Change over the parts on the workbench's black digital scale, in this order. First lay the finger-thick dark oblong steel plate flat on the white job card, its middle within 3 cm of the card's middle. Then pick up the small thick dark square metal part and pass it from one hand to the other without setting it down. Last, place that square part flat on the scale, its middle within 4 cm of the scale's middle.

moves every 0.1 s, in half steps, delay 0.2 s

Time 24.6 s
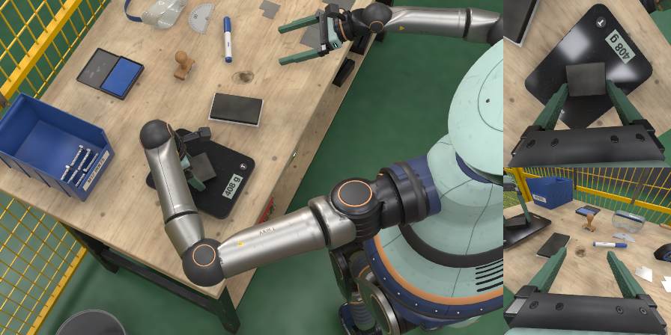C566 R498822475408540500499499600080e623796461 L448842401518598510544501410080e463781330

L500492500
L502470498
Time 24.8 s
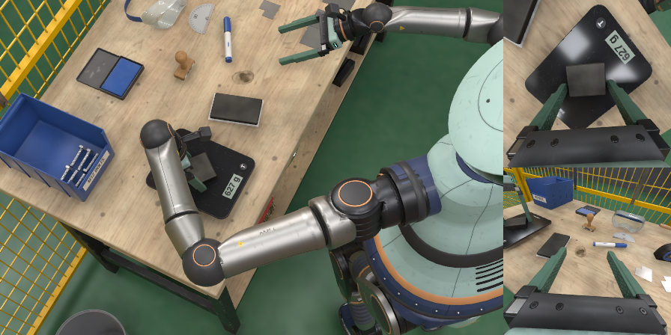C566 R498822475408540500499499600080e623796461 L448842401518598510544501410080e463781330

L504446498502500498500
L510432496506500490500
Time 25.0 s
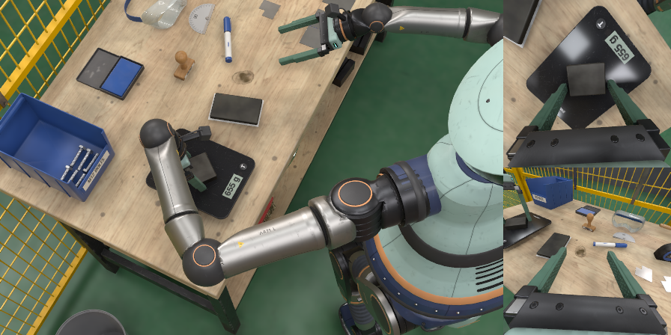C566 R498822475408540500499499600080e623796461 L448839401518598510544501410080e463781330

L518424493507500480500
L524422491509500476500
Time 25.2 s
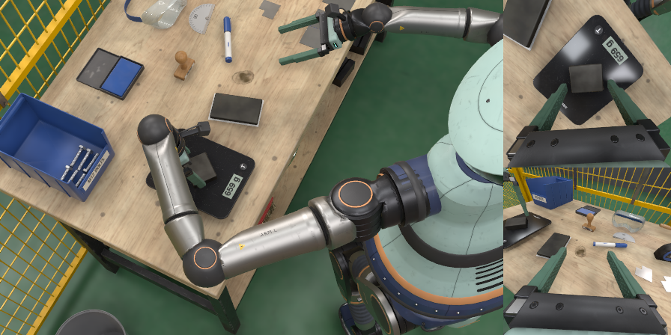C566 R498822475408540500499499600080e623796461 L449831401521597512544502410080e463781329

L528426493511500474500
L526438493511500478500
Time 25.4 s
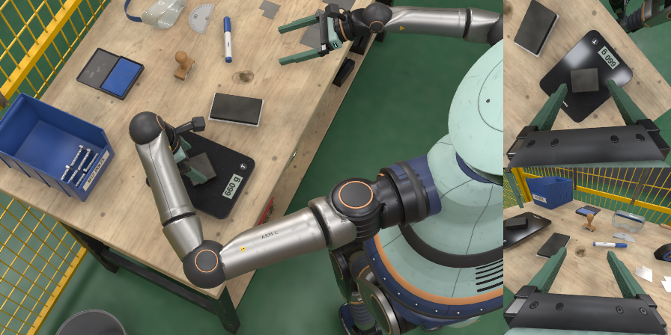C566 R498822475408540500499499600080e623796461 L452822400529594516544501410080e463780329

L522452495507500484500
L514472497504500490500
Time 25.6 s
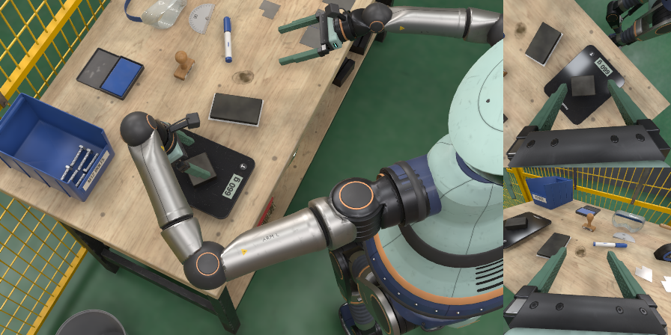C566 R498822475408540500499499600080e623796461 L454817399536591519545501410080e464780329

hold
hold
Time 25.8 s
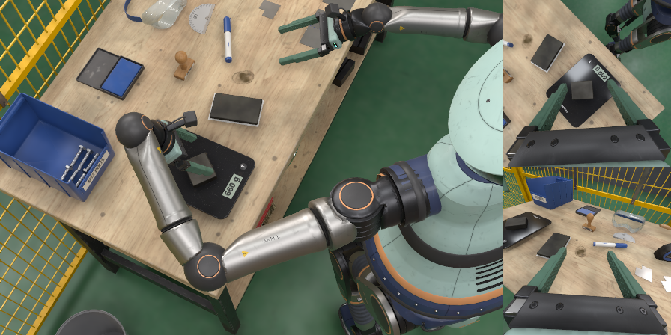C566 R498822475408540500499499600080e623796461 L457812399541589521545501410080e464780328

hold
hold
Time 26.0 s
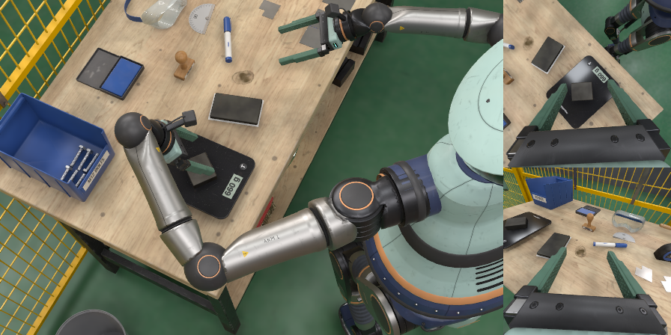C566 R498822475408540500499499600080e623796461 L456811399542588522545501410080e464780328

hold
hold
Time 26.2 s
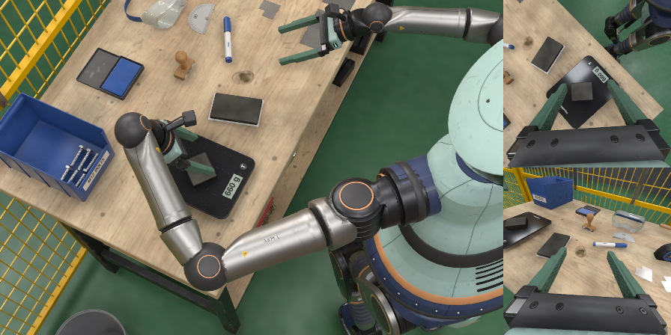C566 R498822475408540500499499600080e623796461 L456812399542588522545501410080e464780328

hold
hold
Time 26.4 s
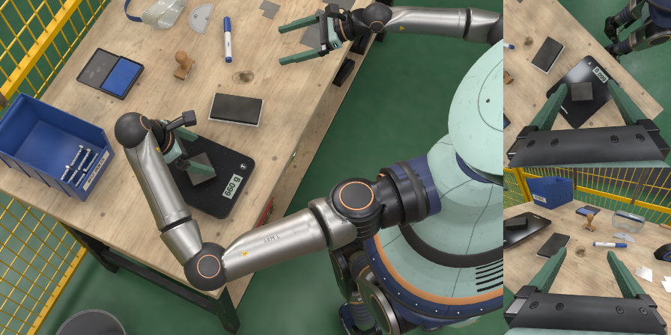C566 R498822475408540500499499600080e623796461 L456812399542588522545501410080e464780328

hold
hold
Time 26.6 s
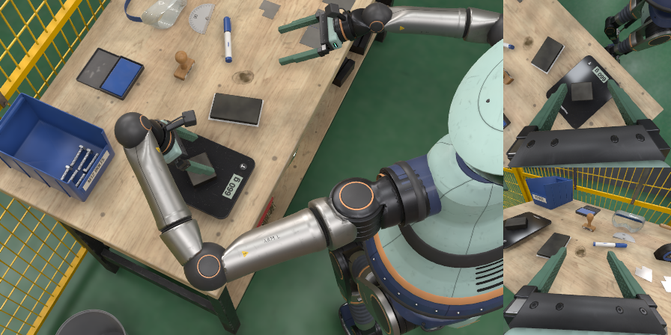C566 R498822475408540500499499600080e623796461 L456812399542588521545501410080e464780328

done
